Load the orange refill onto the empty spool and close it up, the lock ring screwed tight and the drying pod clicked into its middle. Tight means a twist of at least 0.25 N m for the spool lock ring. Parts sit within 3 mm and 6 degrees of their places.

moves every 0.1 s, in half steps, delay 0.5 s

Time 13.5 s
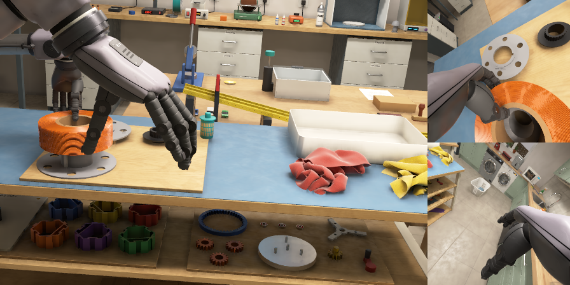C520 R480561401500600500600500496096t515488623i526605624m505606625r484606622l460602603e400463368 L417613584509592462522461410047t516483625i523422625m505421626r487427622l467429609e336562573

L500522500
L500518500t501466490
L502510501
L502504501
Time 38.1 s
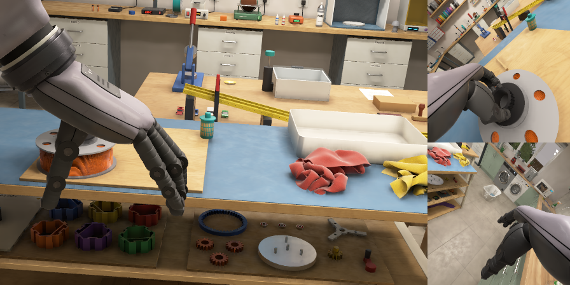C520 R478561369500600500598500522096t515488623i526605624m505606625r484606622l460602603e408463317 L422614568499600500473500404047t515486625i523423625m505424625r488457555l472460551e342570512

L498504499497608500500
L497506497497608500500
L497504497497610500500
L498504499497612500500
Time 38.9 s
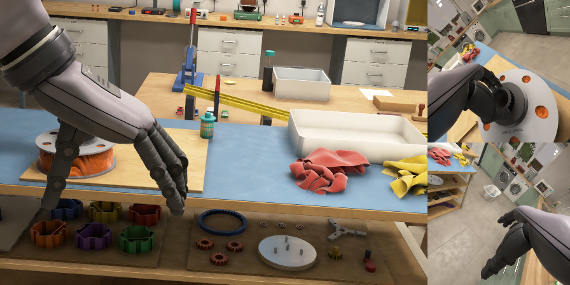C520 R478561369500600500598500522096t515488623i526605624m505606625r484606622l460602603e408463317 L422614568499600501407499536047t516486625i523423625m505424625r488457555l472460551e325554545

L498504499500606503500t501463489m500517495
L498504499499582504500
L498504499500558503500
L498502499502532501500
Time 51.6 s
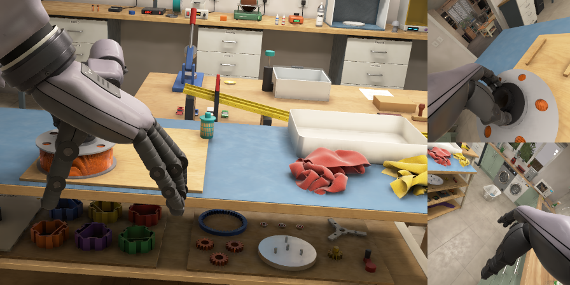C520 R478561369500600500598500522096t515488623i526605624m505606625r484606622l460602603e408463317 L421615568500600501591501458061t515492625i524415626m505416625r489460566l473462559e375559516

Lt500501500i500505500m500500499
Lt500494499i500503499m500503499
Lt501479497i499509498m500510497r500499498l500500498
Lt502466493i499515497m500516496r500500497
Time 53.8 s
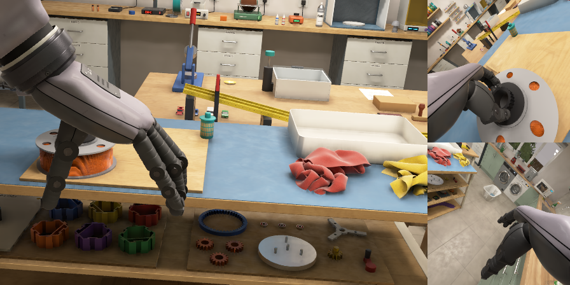C520 R478561369500600500598500522096t515488623i526605624m505606625r484606622l460602603e408463317 L422616568499600500451499413047t515486625i523424625m505424625r488458556l472460551e334569516

L499502502497610500500
L499502502497606500500
L500502503496604502500
L500504503496594502500
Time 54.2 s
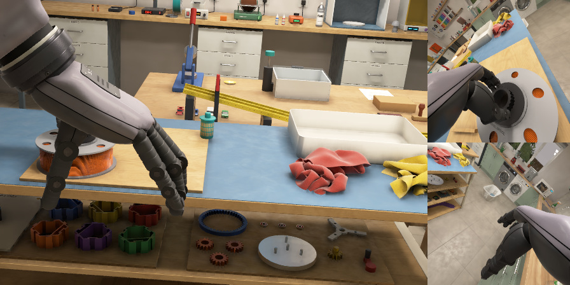C520 R478562369500600500598500522096t515488623i526605624m505606625r484606622l460602603e408463317 L422616568499600501403499477047t515486625i523424625m505424625r488458556l472460551e323560535

L502504501497572500500
L502504501499552502500t500464490m500518495r500499500l500499500
L502504501500540503500
L500504500500532503500
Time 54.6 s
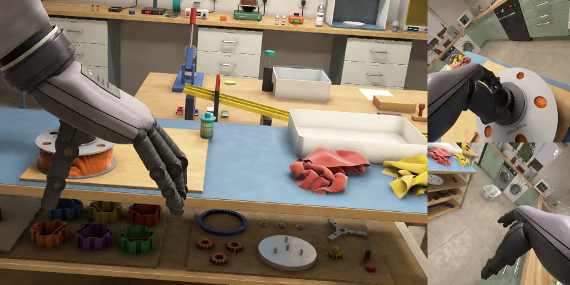C520 R478562369500600500598500522096t515488623i526605624m505606625r484606622l460602603e408463317 L422616568500600501416499554047t516486625i523424625m505424625r488458556l472460551e332553548

L500504500499530502500
L497504500499530502500t496463489
L496504499500530503500
L496502499500532503500
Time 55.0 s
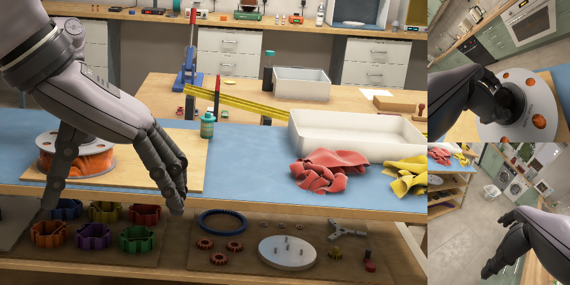C520 R478562369500600500598500522096t515488623i526605624m505606625r484606622l460602603e409463317 L422616568500600500457500590047t517486625i523424625m505424625r488458556l472460551e349552547

L493502499500532503500t495464490i499520496m500515496
L493502499500530503500
L493502499500522503500
L494502501500516503500t494465490i499521496
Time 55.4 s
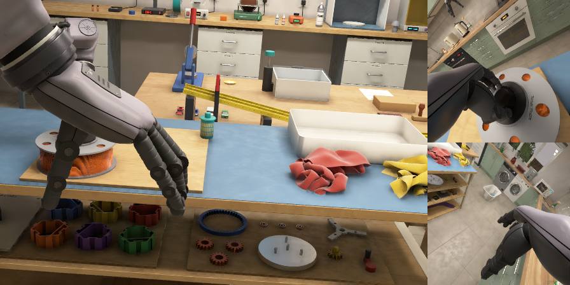C520 R478561369500600500598500522096t515488623i526605624m505606625r484606622l460602603e408463317 L423616568500600500478500597046t519486625i523423625m505426625r488457556l472460551e358551545

hold
hold
L494502501500506500500t494473494i499516497m500511497
Lt498491499i500506499m500504499
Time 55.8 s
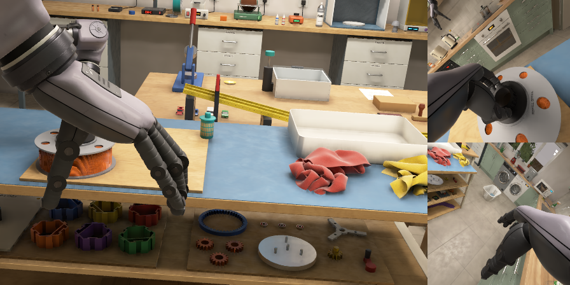C520 R478561369500600500598500522096t515488623i526605624m505606625r484606622l460602603e408463317 L423616568500600500497500600046t519485624i523422625m505427625r488457556l472460551e365549543

Lt500501500i500499500m500499500
hold
L494502501500504503500m500499500
Lt500501500i500499500
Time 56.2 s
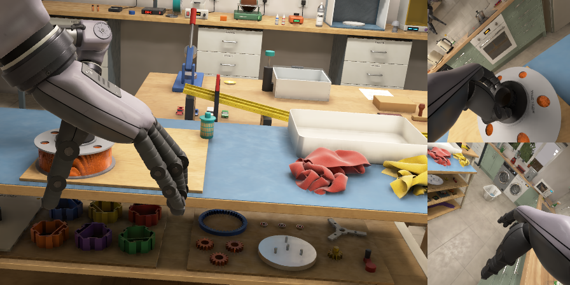C520 R478561369500600500598500522096t515488623i526605624m505606625r484606622l460602603e408463317 L422616568500600500502500600045t519485624i523422625m505427625r488457556l472460551e367549543

Lt500503500i500498500m500498500
Lt499506500i501494500m500493500r500501503l500501502
Lt498507500i501491500m500488500r500501505l501502505
Lt497506500i501492500m500487500r500501505l501503506
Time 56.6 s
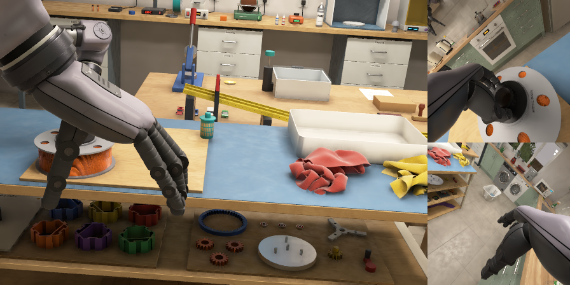C520 R478561369500600500598500522096t515488623i526605624m505606625r484606622l460602603e408463317 L422616568501600500504500600050t519487624i523420625m505425625r488457556l472460551e367549543

Lt497503500i500496500m500493500r500501505l500502505
Li500501500m500499500r500501505l500500504
L500498500t499500500r500501504
L500488500
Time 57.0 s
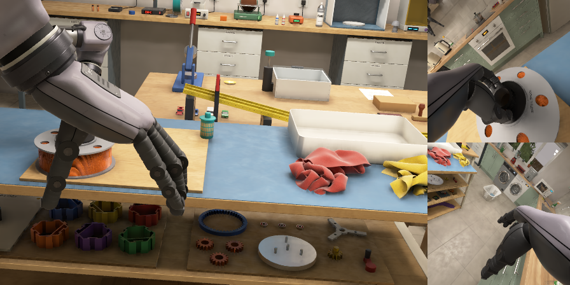C520 R478561369500600500598500522096t515488623i526605624m505606625r484606622l460602603e408463317 L422616568500600500505500600056t519490625i524417625m505421625r488457557l472460551e368549543

L500476500500496500500l500500501
L500460500500480500500
L499450502500464500500
L499446502500446500500
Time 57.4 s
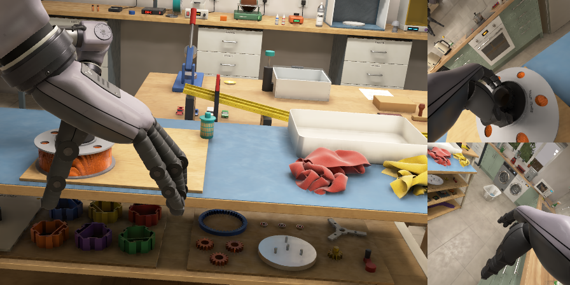C520 R478561369500600500598500522096t515488623i526605624m505606625r484606622l460602603e408463317 L422616568499600500505500600070t515496625i524410625m505410625r489459564l473463558e368549543

L500450500500436500500
L500460497498446499500
L500472497497460497500
L501486498498480499500
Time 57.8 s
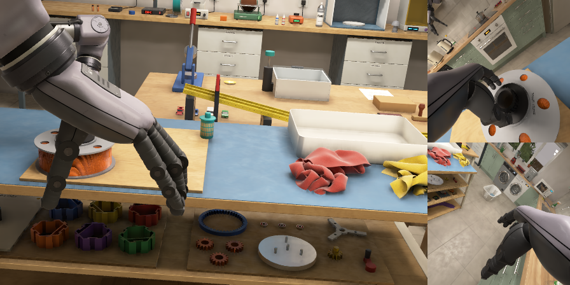C520 R478561369500600500598500522096t515488623i526605624m505606625r484606622l460602603e408463317 L422611568499600500499500600069t515495625i524412625m505411625r489459566l473462560e363549545

L500496500498494499500
L500500500
hold
hold
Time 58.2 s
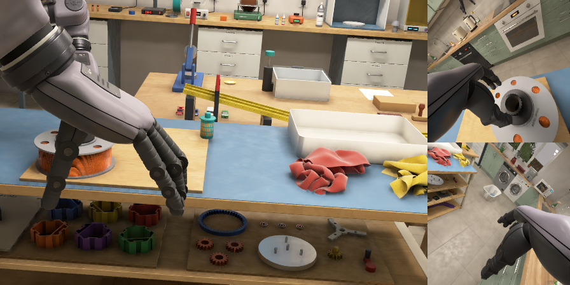C520 R478561369500600500598500522096t515488623i526605624m505606625r484606622l460602603e408463317 L422601568499600501460498592069t515495625i524412625m505411625r489459566l473462560e346548552

hold
B503501500
B512504500
B524508500
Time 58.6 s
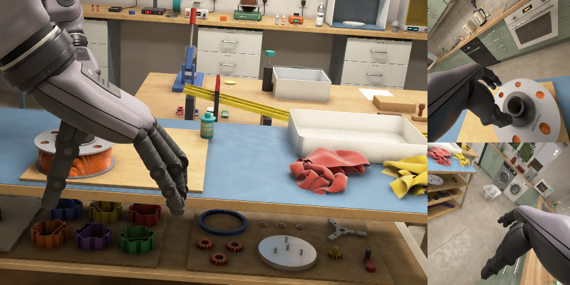C520 R478561369500600500598500522096t515488623i526605624m505606625r484606622l460602603e408463317 L422599567500600500452500588069t515495625i524412625m505411625r489459566l473462560e342547554

B536512500
B545516500
B554519501
B559520501
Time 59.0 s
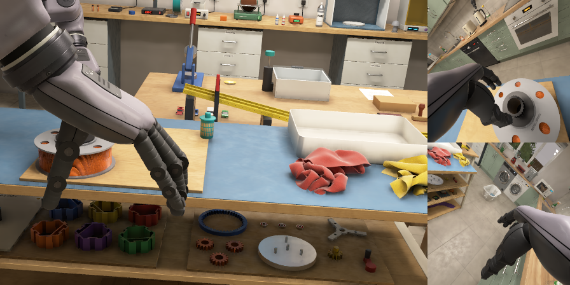C520 R478562369500600500598500522096t515488623i526605624m505606625r484606622l460602603e409463317 L422599568500600500452500588069t515495625i524412625m505411625r489459566l473462560e342547554

B560520501
B560520500
B556518500
B551516500
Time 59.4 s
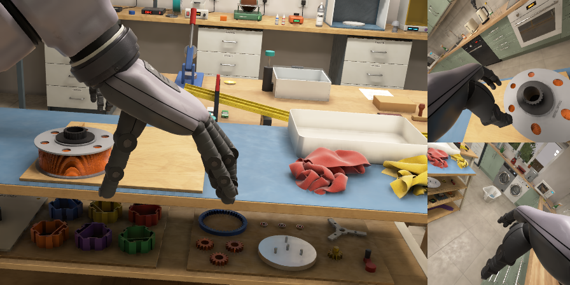C520 R493562378500600500598500522096t515488623i526605624m505606625r484606622l460602603e421463324 L437599577500600500452500588069t515495625i524412625m505411625r489459566l473462560e355547562

B542514501
B531511500
B518506500
hold
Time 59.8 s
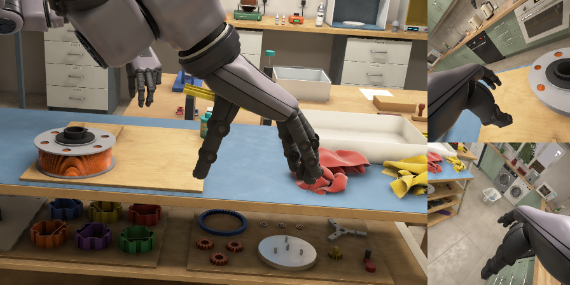C520 R517561393500600500598500522096t515488623i526605624m505606625r484606622l460602603e445463339 L460599592500600500452500588069t515495625i524412625m505411625r489459566l473462560e378547576

hold
hold
hold
hold
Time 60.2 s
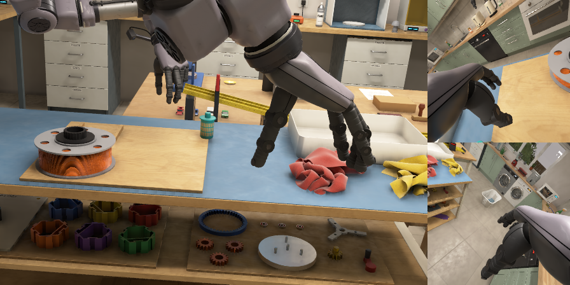C520 R532561402500600500598500522096t515488623i526605624m505606625r484606622l460602603e462463349 L476599601500600500452500588069t515495625i524412625m505411625r489459566l473462560e395547586

L502500501500498500500
L506502505500488500500t500497500i500503500m500504500
L513504513500476500500t500493500i499507500m500507500
L522510523500456500500t500490500i499510500m500510500
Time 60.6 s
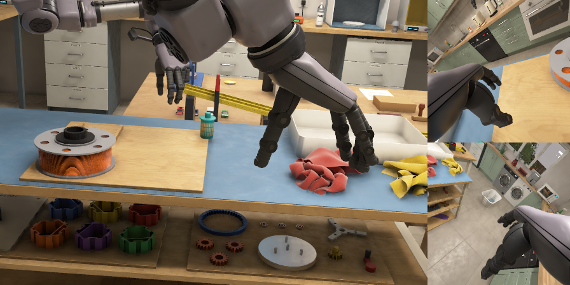C520 R532561402500600500598500522096t515488623i526605624m505606625r484606622l460602603e463463350 L476599601500600500452500588069t515495625i524412625m505411625r489459566l473462560e396547587

L532512531500436500500t500489500i499511500m500511500
L538516539501422498500t500490500i499510500m500511500
L543518542501414498500t500492500i500505500m500505500
L543518542501412498500t500497500i500504500m500503500
L544518544501412498500t500501500i500501500
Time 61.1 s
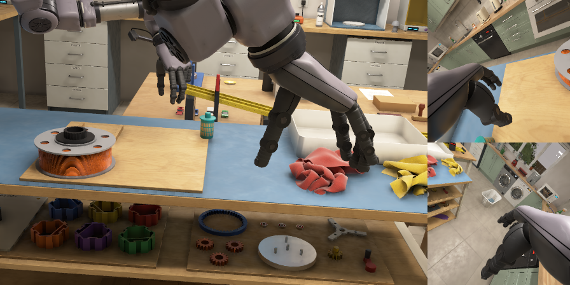C520 R532561402500600500598500522096t515488623i526605624m505606625r484606622l460602603e463463350 L477600602500600500444500583063t515493625i524415625m505415625r489459566l473462560e395547587

L544520544503412500500t500495499i500505499m500504499l500500499
L547520543503410500500t500499500i500501500m500501500l500501500
L547522541503408500500t500496500i500502500m500502500
L545522539504412498500t500501500i500498500m500499500
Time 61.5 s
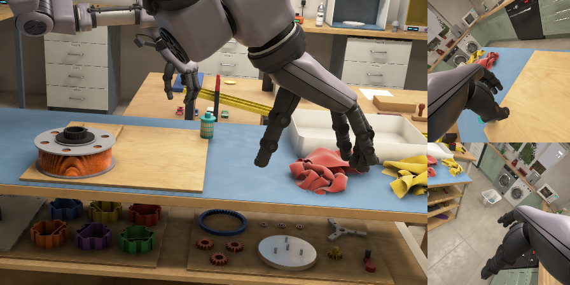C520 R532561402500600500598500522096t515488623i526605624m505606625r484606622l460602603e463463350 L485603610499600499409499542038t515480625i523427626m505427625r489459566l473462560e393549585

L544524538503416500500m500499500
L539522534504426501500t500501500
L528516525504446501500
L519512515503466500500
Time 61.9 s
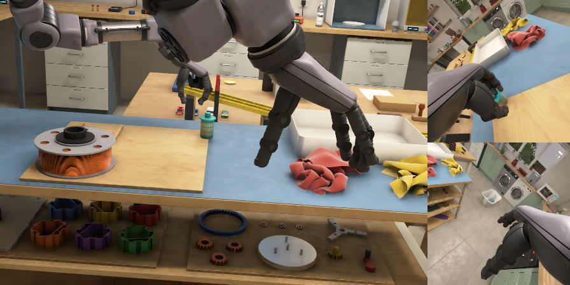C520 R532561402500600500598500522096t515488623i526605624m505606625r484606622l460602603e463463350 L494607620499600498403499477032t515477624i522431625m505430625r489459566l473462559e401556576

L508506509503482500500
L503502503
hold
hold
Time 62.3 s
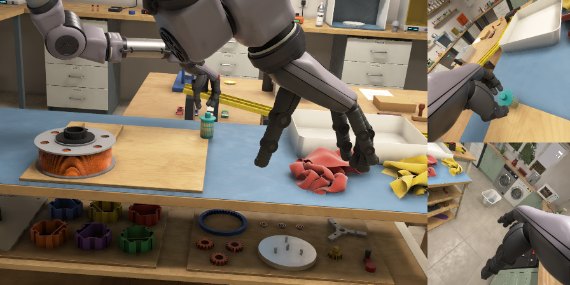C520 R532561402500600500598500522096t515488623i526605624m505606625r484606622l460602603e463463350 L503612628500600499434499425034t515478624i523429625m505429625r489459566l473463560e419557566

hold
hold
hold
L500500497
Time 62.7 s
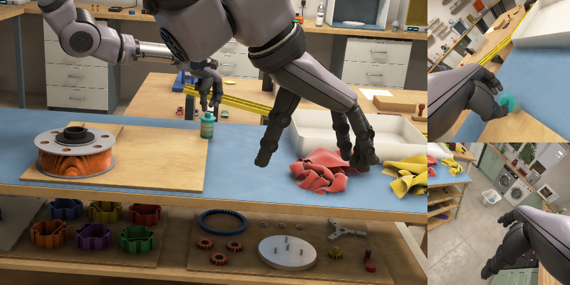C520 R532561402500600500598500522096t515488623i526605624m505606625r484606622l460602603e463463350 L505614630500600500446500416034t515478624i523429625m505429625r489459566l473463560e425555564

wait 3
L499506504
L497512507499498502500
L498520509
L501524506
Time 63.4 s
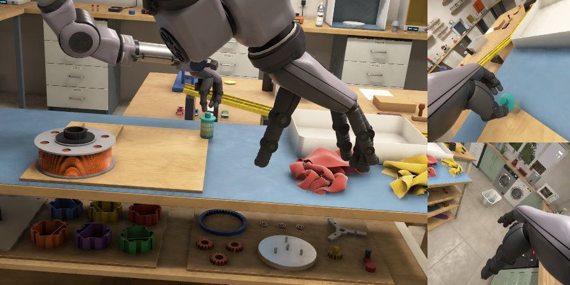C520 R532561402500600500598500522096t515488623i526605624m505606625r484606622l460602603e463463350 L505614630500600500446500416034t515478624i523429625m505429625r489459566l473463560e425555564

L499522502
L500512500
hold
hold
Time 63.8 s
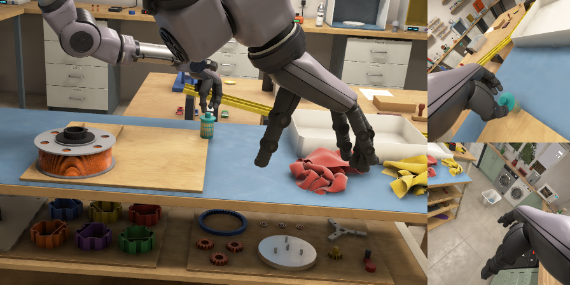C520 R532561402500600500598500522096t515488623i526605624m505606625r484606622l460602603e463463350 L505615631500600500447500415034t515478624i523429625m505429625r489459566l473463560e426555564

hold
hold
Lt500496500i500502500m500503500
Lt500495500i500504500m500505500
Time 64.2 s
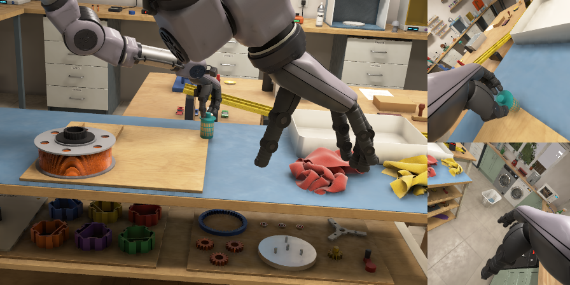C520 R532561402500600500598500522096t515488623i526605624m505606625r484606622l460602603e463463350 L505619631499600500447499415034t515478624i523429625m505429625r489459566l473463560e428554564

Lt500495500
Lt500496500i500504500m500505500
Lt500496500i500504500m500505500
Lt500496500i500504500m500505500
Lt500496500i500504500m500505500
Lt500496500i500504500m500505500
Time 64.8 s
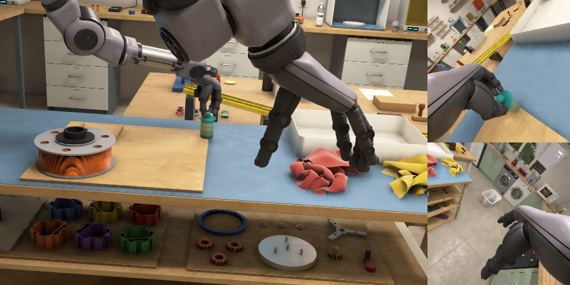C520 R532561402500600500598500522096t515488623i526605624m505606625r484606622l460602603e463463350 L505619631500600500447500415027t515474624i522431625m505432625r489459566l473463560e428554564

Lt500496500i500504500m500505500
Lt500501500i500504500m500501500
L500498500i500504500m500499499
L500496500t500497499i500499500m500502499
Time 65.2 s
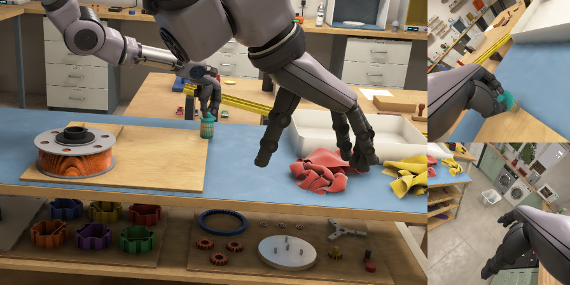C520 R532561402500600500598500522096t515488623i526605624m505606625r484606622l460602603e463463350 L505619631500600500447500415017t515469624i522436625m505438625r489459566l473463560e428554564

L500486500t501487497i500502499m500506498r500500499l500499499
L500472500t501481494i500506498m500509497r500500497l500500497
L499466502i499508497
L500470500m500509496r500500497l500500497
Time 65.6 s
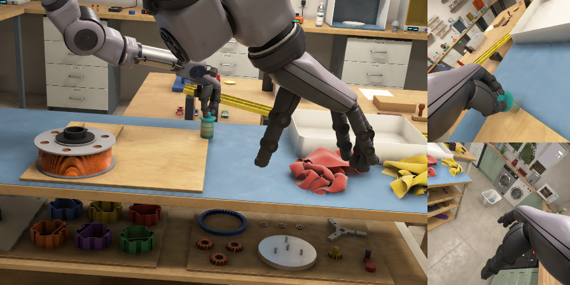C520 R532561402500600500598500522096t515488623i526605624m505606625r484606622l460602603e463463350 L505619632500600500447500415013t515469625i522440625m505441626r489459566l473463560e428554564

L500482500t501484495i499508497m500510496r500500497l500500498
L500492500t502483494i499509497m500511495l500500498
Lt502480493r500500497l500500498
Lt502478492i499510496m500512494l500500498
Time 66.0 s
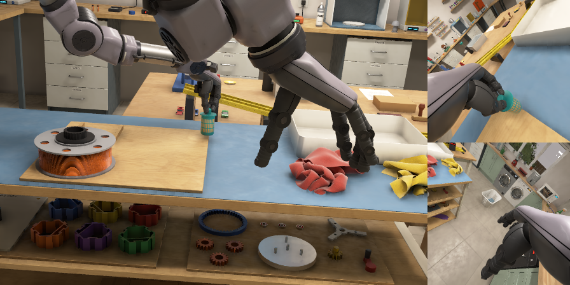C520 R532561402500600500598500522096t515488623i526605624m505606625r484606622l460602603e463463350 L505615632500600500447500415010t515466624i522440625m505441625r489459564l473463558e426554564

Lr500499497l500499498
L495498496l500499498
L482494488500498500500r500499498
L461488471500492500500
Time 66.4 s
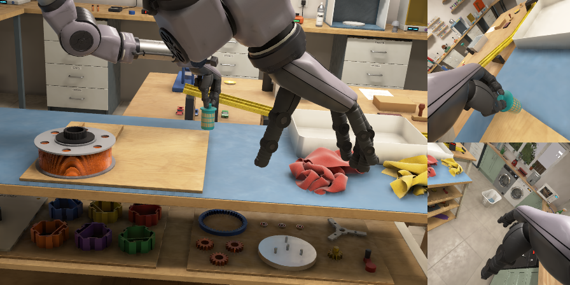C520 R532561402500600500598500522096t515488623i526605624m505606625r484606622l460602603e463463350 L505612632500600500447500415009t515466624i522441625m505442625r489459560l473463555e425554565

L438484455500488500500r500499499l500499499
L421478442500486500500
L409474434497486500500
L404474431497484500500
L404474431497482500500l500499499
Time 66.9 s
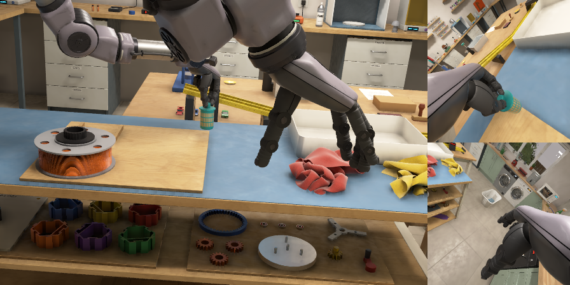C520 R533561402500600500598500522096t515488623i526605624m505606625r484606622l460602603e463463350 L503611630500600500447500415009t515465624i522441625m505442625r488458557l473462552e422556565

L406474429497482500500
L403474426497484500500
L403476426499484502500
L404476428499482502500
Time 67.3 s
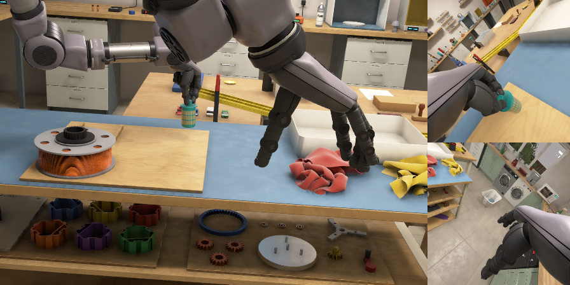C520 R532561402500600500598500522096t515488623i526605624m505606625r484606622l460602603e463463350 L488606619500600500456500410009t515465624i522441625m505442625r488457556l472461551e403564561

L406476429497482500500
L406476429497484500500
L407480427499484502500
L405482426499482502500
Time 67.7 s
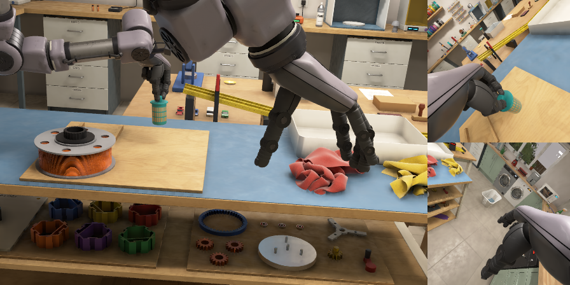C520 R532561402500600500598500522096t515488623i526605624m505606625r484606622l460602603e463463350 L467601604501600499468500405009t515465624i522441625m505442625r488457556l472460551e381566556

L407490430497482500500
L415496439497484500500
L429500448499488502500i499510497m500513494
L454504465500492500500
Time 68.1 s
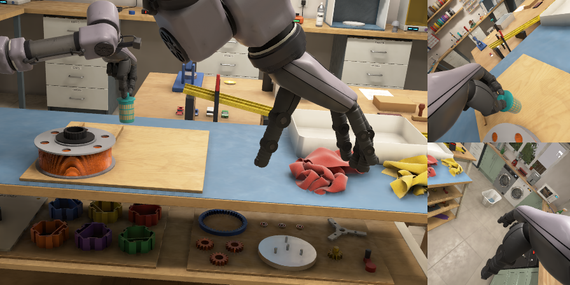C520 R532561402500600500598500522096t515488623i526605624m505606625r484606622l460602603e463463350 L447595588502600499480499402009t515465624i522441625m505442625r488457556l472460550e363566545

L474504481500496500500
hold
L498500499
hold
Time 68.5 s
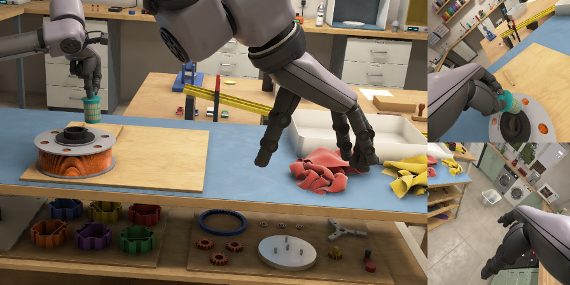C520 R532561402500600500598500522096t515488623i526605624m505606625r484606622l460602603e463463350 L427593573502600498492498400009t515465624i522441625m505442625r488457556l472460550e349562522

hold
L501502498503500503500
L504504495505500507500
L503504493507500508500
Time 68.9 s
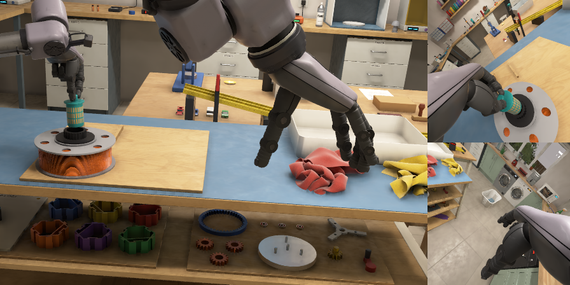C520 R532561402500600500598500522096t515488623i526605624m505606625r484606622l460602603e463463350 L421593568502600498496499400009t515466624i522441625m505442625r488457556l472460550e345558512

L502504494509500508500
hold
hold
hold
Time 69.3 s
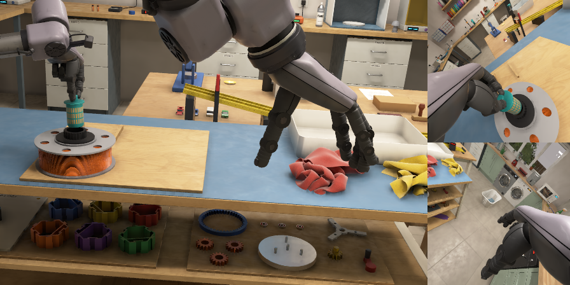C520 R532562402500600500598500522096t515488623i526605624m505606625r484606622l460602603e463463350 L421593568500600500496500400009t515466624i522441625m505442625r488457556l472460550e345558511

hold
L500502500
L500506500
L500510500
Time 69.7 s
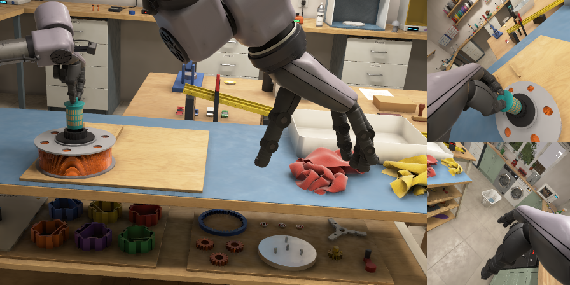C520 R532561402500600500598500522096t515488623i526605624m505606625r484606622l460602603e463463350 L421594567496600504496504400009t515466624i522441625m505442625r488457556l472460550e349559504

L502514501
L500516500t502479492m500513493
L500516500
L500512500
L500508500
